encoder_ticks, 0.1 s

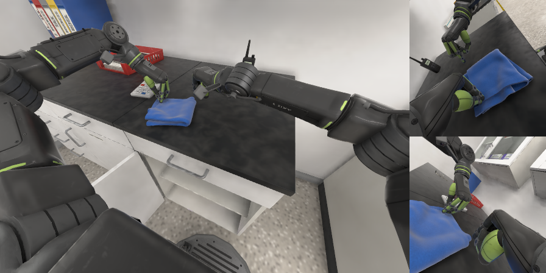R joints 100 -1 -88 77 -118 30 -140, 515 268 945, 27 46 -84, 43 73 54, 0, tips 21 44 80, 17 48 124, 6 43 75, -10 40 66, -22 39 60. L joints -47 113 53 75 137 -81 -64, 467 406 911, -1 1 -100, -38 92 1, 0, tips 13 -48 124, 23 -50 126, 3 -49 126, -13 -47 122, -28 -49 110. Torso joints 223. Camera 95 37 1194, 64 30 -71, 42 -91 0
3181,2031,1042,2922,702,2393,458,0,21,44,80,17,48,124,6,43,75,-10,40,66,-22,39,60,1513,3337,2651,2902,3602,1126,1318,0,13,-48,124,23,-50,126,3,-49,126,-13,-47,122,-28,-49,110,223

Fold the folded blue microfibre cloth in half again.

3181,2031,1042,2922,702,2393,458,0,22,44,81,17,48,124,6,43,75,-10,40,66,-22,39,60,1516,3337,2651,2902,3602,1123,1320,0,18,-76,111,19,-33,118,5,-40,121,-13,-47,122,-28,-49,110,223
